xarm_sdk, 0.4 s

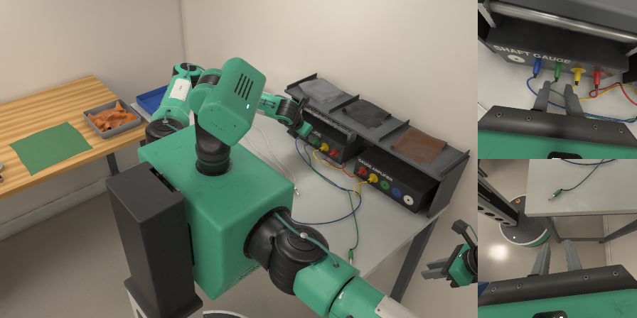R 444 -392 984, -10 59 -80, 99 15 -1, 26. L 678 256 933, 60 -1 -80, 0 -100 1, 26. Base. Camera -343 -571 1891, 49 59 -64, 77 -64 0
right.set_servo_cartesian([443.5, -391.5, 984.4, -179.1, -36.6, 98.1])
right.set_gripper_position(198)
left.set_servo_cartesian([678.5, 255.7, 933.0, 179.1, -36.8, 0.6])
left.set_gripper_position(198)
base.move(0.0, 0.0, 0.0)

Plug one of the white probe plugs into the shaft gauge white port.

right.set_servo_cartesian([443.3, -391.5, 984.5, -179.1, -36.6, 98.1])
left.set_servo_cartesian([664.3, 250.2, 935.5, 179.5, -36.8, -7.1])
